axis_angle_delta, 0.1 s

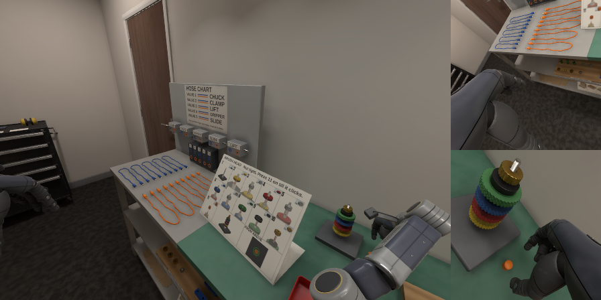R 538 -566 71, 0 1 -100, 90 -44 0, 32, tips 15 14 124, 15 80 126, 6 44 74, -10 40 66, -21 39 60. L 428 340 332, 0 0 -100, -100 0 0, 96, tips 15 12 123, 21 -106 124, 4 -106 125, -13 -107 122, -28 -104 102. Base. Camera 126 -9 594, 93 -9 -37, -9 -100 0

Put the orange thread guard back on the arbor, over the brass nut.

right position: 0.0 0.1 -0.8; rotation: -0.59 0.33 -0.74 0.2; gripper: 3.2; thumb: 0.0 0.0 0.0; index: 0.0 0.0 0.0; middle: 0.0 0.0 0.0; ring: 0.0 -0.1 0.0; little: 0.1 0.0 -0.1
left position: 0.0 0.1 0.0; rotation: -0.07 1.00 -0.06 0.1
base: 0.0 0.0 0.0
